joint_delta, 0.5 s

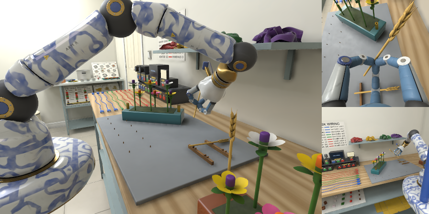R joints 5 49 -24 70 59 93 -2, 607 3 138, 0 73 -68, 81 -40 -43, 2, tips 0 -11 133, 7 5 133, -6 4 133. Torso joints 538. Base. Camera 222 -549 323, 38 88 -28, 92 -40 -3

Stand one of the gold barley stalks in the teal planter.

R530545568465583565366499t500503498i497498497m504497497 B500500500
